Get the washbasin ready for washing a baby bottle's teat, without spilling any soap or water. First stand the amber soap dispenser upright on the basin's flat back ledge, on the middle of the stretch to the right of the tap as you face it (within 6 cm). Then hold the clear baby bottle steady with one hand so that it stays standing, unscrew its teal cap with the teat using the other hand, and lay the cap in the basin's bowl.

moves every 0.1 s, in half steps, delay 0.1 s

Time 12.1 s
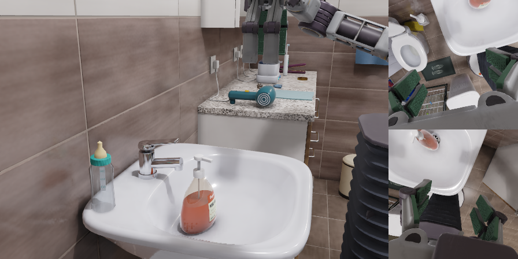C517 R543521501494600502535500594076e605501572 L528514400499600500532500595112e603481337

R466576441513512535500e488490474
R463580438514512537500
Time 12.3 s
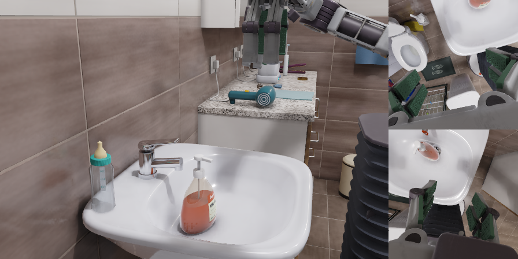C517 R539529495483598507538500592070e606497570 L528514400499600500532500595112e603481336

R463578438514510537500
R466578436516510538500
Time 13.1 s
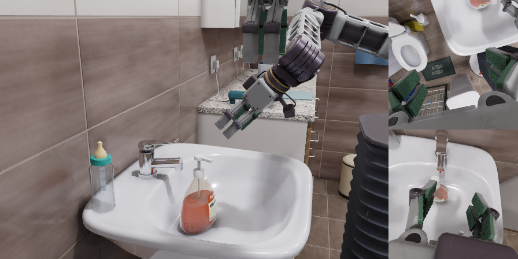C517 R521565467442571539555499584070e593501539 L528514400499600500532500595112e603480337

R474562448518508528500e478586407
R481548459513506522500
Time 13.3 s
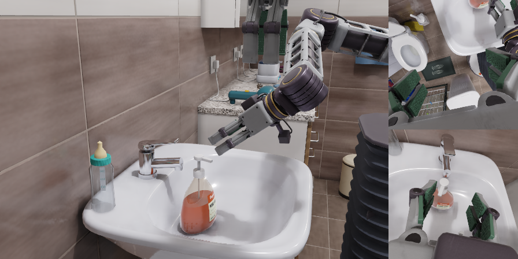C517 R518573461436561546558499581070e590508527 L528514400499600500532500595112e603480337

R490526475507504515500
R500510489504502508500
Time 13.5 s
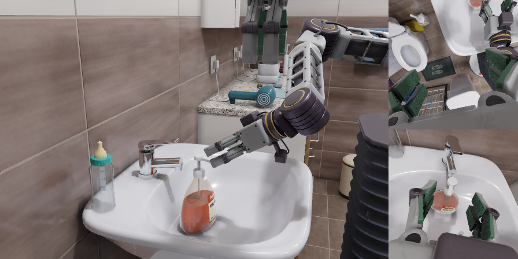C517 R516577457434556550560499580070e589515519 L527514400499600500532500595112e603480337

hold
hold
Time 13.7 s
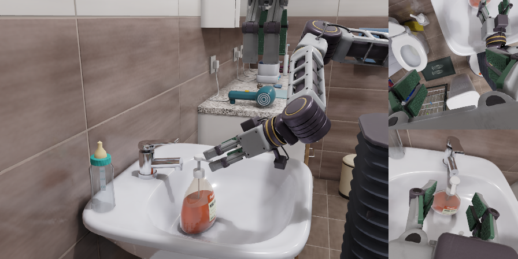C517 R515579456433553552561500579070e589516516 L528514400499600500532500595112e603480337

hold
L502498501
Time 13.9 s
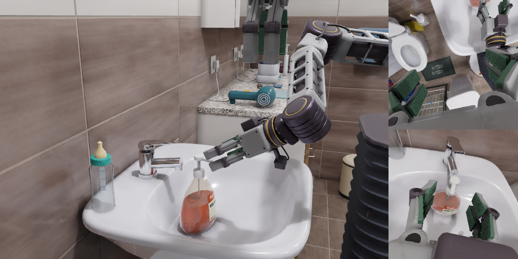C517 R515579456432553551561500580070e589516516 L528514400499600500532500595112e603480337

hold
R504494501
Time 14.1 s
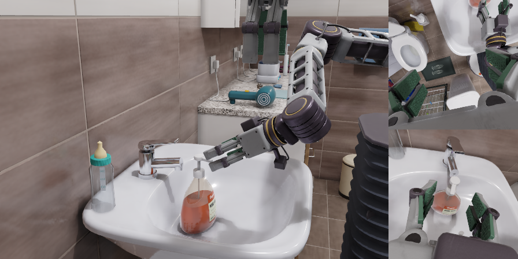C517 R515579456432553551560500580070e589516516 L528514400499600500532500595112e603480337

hold
hold
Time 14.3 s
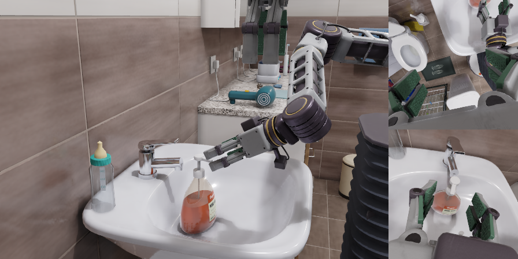C517 R515578456432553551560500580070e589516516 L528514400499600500532500595112e603480337

R504496501
hold
R501498503500500500490
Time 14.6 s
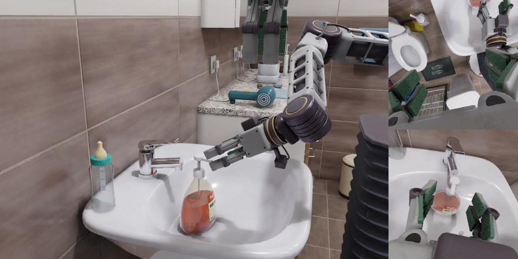C517 R515578456432553551560500580070e589516516 L528514400499600500532500595112e603480337

R492506510
R481518518500498500486
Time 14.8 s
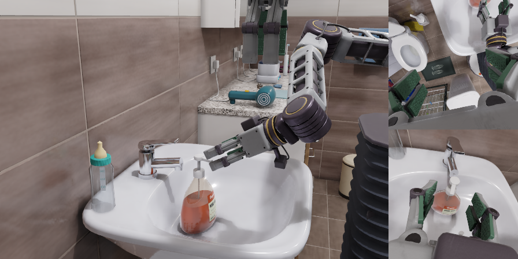C517 R515579456432553551560500580064e589516516 L528514400499600500532500595112e603480337

R470528525
R463534531
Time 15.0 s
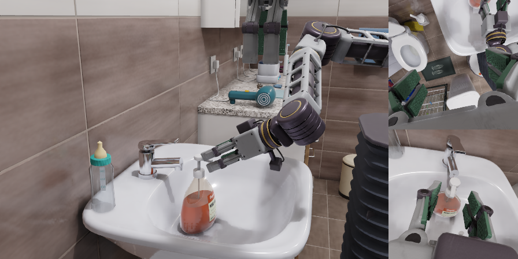C517 R512581458432553551560500580055e588517517 L528514400499600500532500595112e603480337

R464530529
R467524526
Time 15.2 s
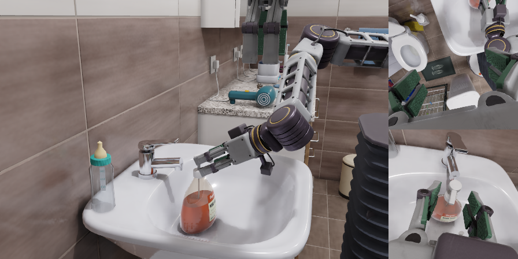C517 R507586462432553551560499580055e588519517 L527514400499600500532500595112e603480337

R475518523
R480516520
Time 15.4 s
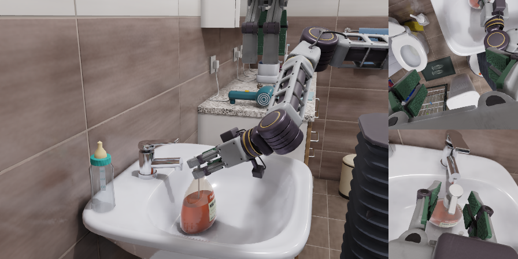C517 R504588464432553551560500580055e588521518 L527514400499600500532500595112e603480337

R487508512
hold
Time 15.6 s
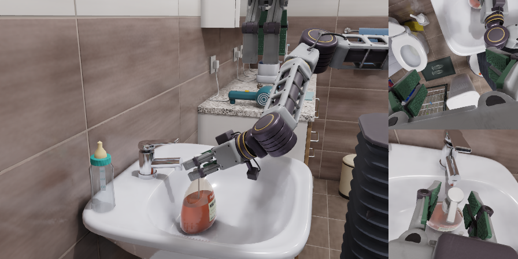C517 R501590466432553551560500580055e588522518 L528514400499600500532500595112e603480337

R504496501
R504496501499500502463
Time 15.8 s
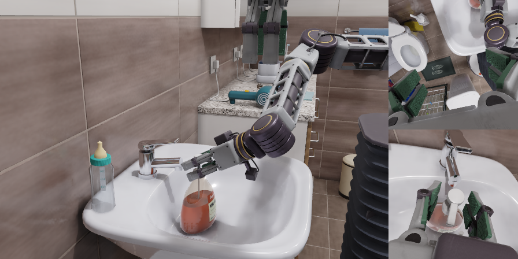C517 R501591466432553551560500580055e588523518 L528514400499600500532500595112e603480337

hold
hold
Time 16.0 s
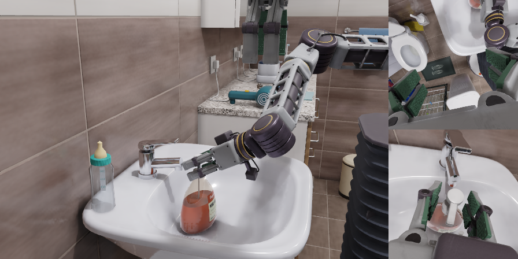C517 R501590467432552551560500580047e588523518 L528514400499600500532500595112e603480337

hold
hold
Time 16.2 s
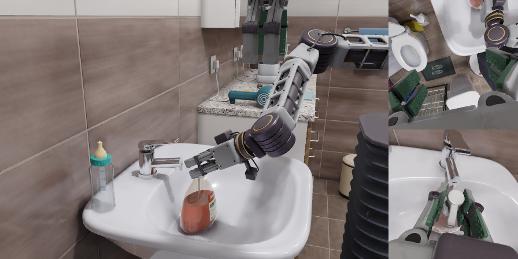C517 R501590467432552551560500580029e588522518 L528514400499600500532500595112e603480337

hold
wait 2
R515484501 L493512508503500510500
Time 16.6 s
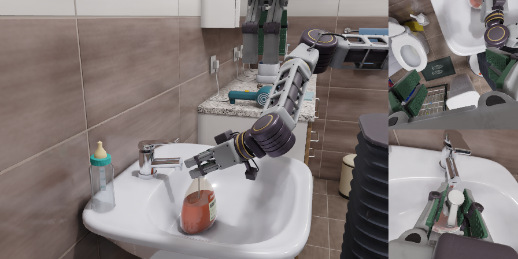C517 R501590467431552551560500580029e588522518 L528514400499600500532500595112e603480337

R525466503 L482530515506500519500
R533438510 L472552519511500529500
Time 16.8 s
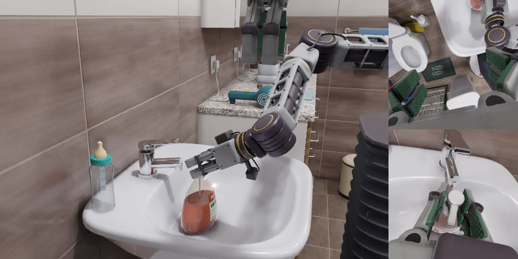C517 R501590467432552551560500580029e588522519 L527514400498600500532500595112e603481336

R538420518500500500500e504460542 L461570526513500541500
R535414534e508454554 L455580530515500546500
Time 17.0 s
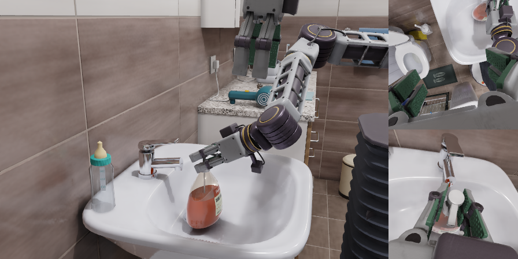C517 R505584467432553550559500580029e588517522 L523521403487599504532500595112e603486333

R523418547500498500500 L456578533517500547500
R513436545502496501500 L466560528514500537500
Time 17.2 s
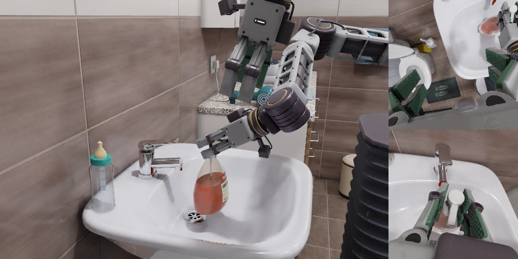C517 R509575470432553550559500581029e589512528 L518530405471595510532500595112e603495328

R506458536501496503500 L477538522509500527500
R505470534499494502500 L482530515507500522500
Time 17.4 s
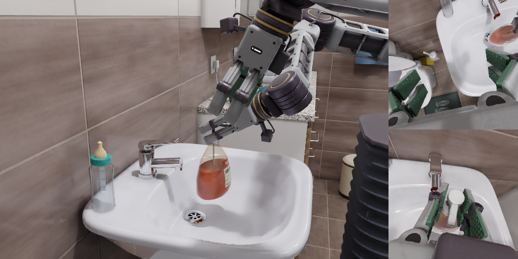C517 R510569475431553549557500582029e590507535 L513538408457589515532500595112e602506325

R503470533500492500500 L485528512506500519500
R504468531502494501500 L484528513506500519500
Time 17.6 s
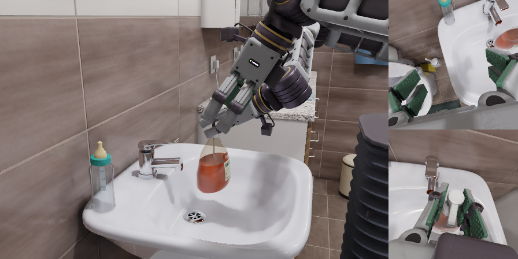C517 R511566479429553547555500583029e591505539 L511542410450585517532500595112e601513324

R504472529501494503500 L486526514506500517500
R501480528500492500500 L488524510505500515500
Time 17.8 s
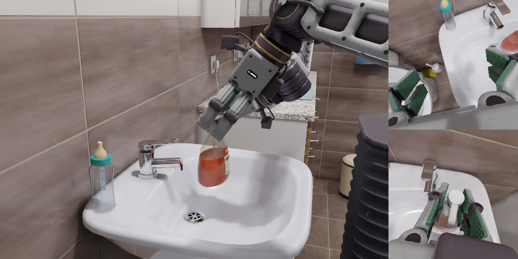C517 R511563482428552545553500585029e593503543 L509545411445581519532500595112e600523323

R498482529500492500500 L488524509503498514500
R501480528499494502500 L488522509503498516500
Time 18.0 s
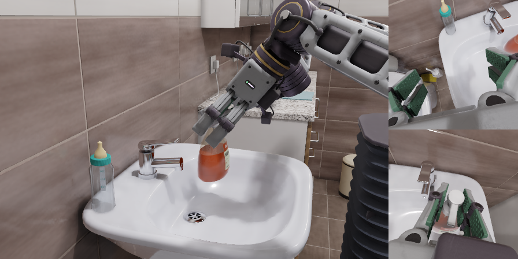C517 R511561485426552543550500586029e594501547 L507548413441578521533499595112e598536324

R502482529501494503500 L490520509505500517500
R501482528502494501500 L491520507505500515500
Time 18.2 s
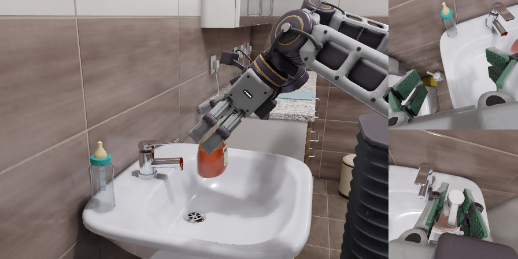C517 R510560488425552541548500588029e596500551 L505551414436574521532500595112e598542325

R500482530500492500500 L488524509505500515500
R496482535500490500500 L485528512505500517500
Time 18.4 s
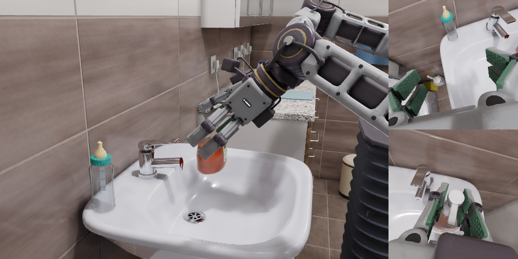C517 R510558491424552539546500589029e597499554 L504553415432570523532500595112e599549326

R497484533500492500500 L487524512505498517500
R499488519500496500500 L495510507503498510500
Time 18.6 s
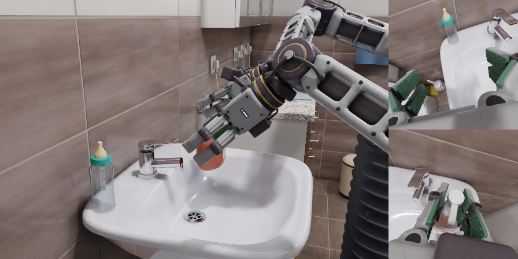C517 R509557494422552536542500591029e600498559 L501557416428565524532500595112e601553326

hold
hold
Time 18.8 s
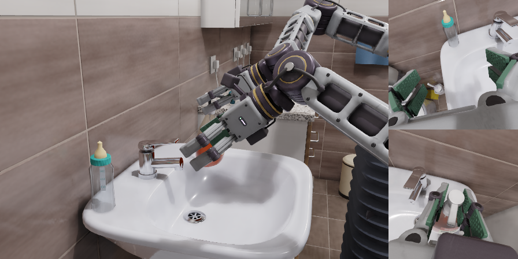C517 R509556497422552535541500591029e601498561 L500559417426562525531500595112e602556327

hold
hold
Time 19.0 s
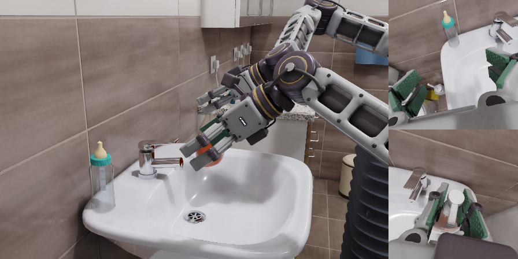C517 R509556497422552535541500591029e601498561 L500559416425562525531500595112e602556327

hold
R503496503 L506494502
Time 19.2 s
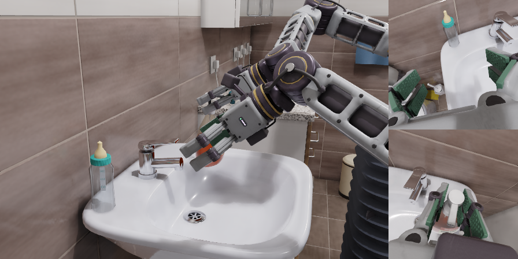C517 R509556497422552535541500591029e601498561 L500559416425562525531500595112e602556327

R503496503
L506494502
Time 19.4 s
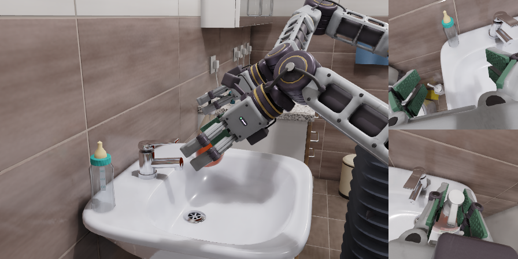C517 R509556497422552535541500591029e601498561 L501559417425562525531500595112e602556327

hold
hold
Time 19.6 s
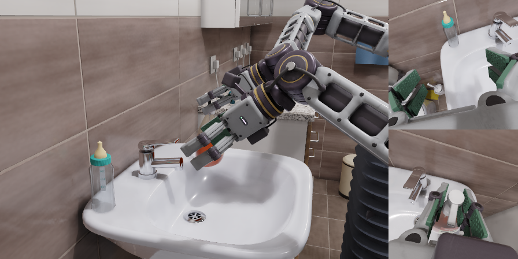C517 R509556497422552535541500591029e601498561 L501558417425562525531500595112e602556327

hold
R490494516499496502500 L494504504501500504483
R474494531499494502500 L481514512503498510500
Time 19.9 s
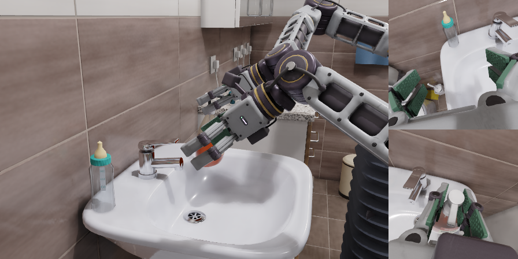C517 R509556497422552535541500591029e601498561 L501558417425562525531500595112e602556327

R451494548502490501500 L465524521505494515500
R431494556502488501500 L450534526506492519500
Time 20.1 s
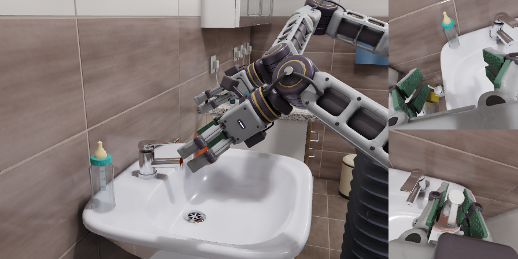C517 R506556500421551533539500592029e602498564 L499560418423559525531500595098e601556327

R419492558499490502500 L442542530507490522500
R420494552499494502500 L439544533506490524500
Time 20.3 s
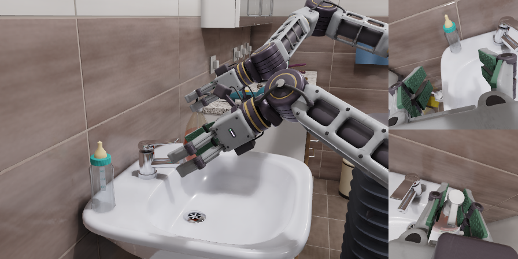C517 R500556504420551531536500593029e603500567 L494563420420555524529500596095e599559330

R425498541 L439546533506490525500
R438506529 L439544533506490525500
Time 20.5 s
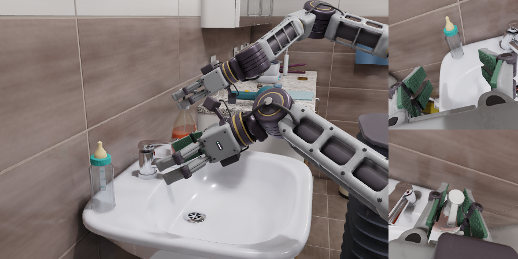C517 R488556512419551528533500595029e602502567 L485570424414546521524500597095e596568335

R459510519 L443542533506490525500
R481514510500498500500 L450538531504492523500
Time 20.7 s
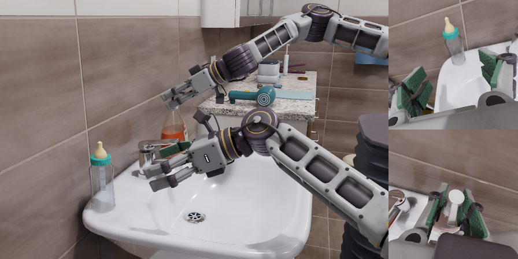C517 R481557515419551528533500595029e601504565 L478575427409538519520500598095e595577343

R497514503 L463530525504494518500
R502514501 L477518515502496513500
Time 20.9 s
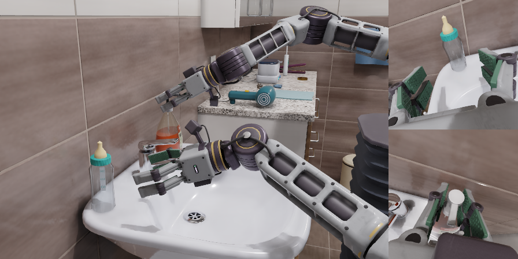C517 R478560516419551527532500595029e600506565 L472580431406530516517500599095e594585350

R504508499 L491508507
L499500502501498503500
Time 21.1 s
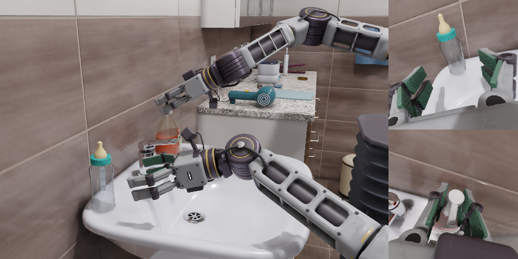C517 R478561517418551527532500595029e599507564 L469582432404525515516500599095e594589354

hold
hold
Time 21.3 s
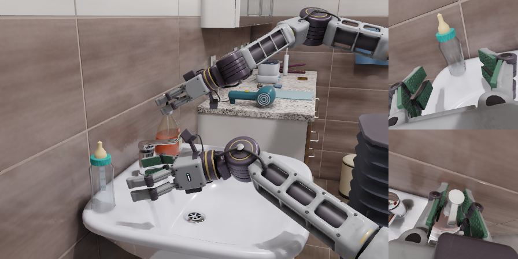C517 R478561516418550527532500595029e599507564 L469582433404524515515500599095e595590355

hold
hold
L500496500
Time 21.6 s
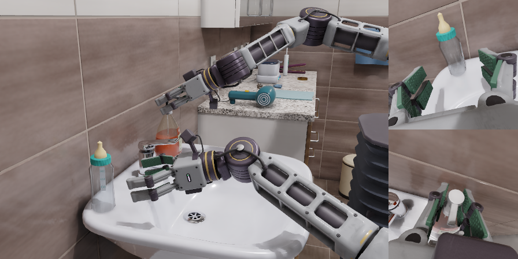C517 R478561517418550527532500595029e599507564 L469583433404524514515500599095e595590355

hold
L500496500
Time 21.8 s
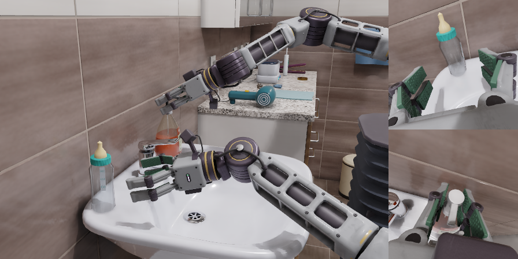C517 R478561517418550527532500595029e599507564 L468583432404524514515500599095e595590355

hold
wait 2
R502506501501500498540 L485496505500500500490
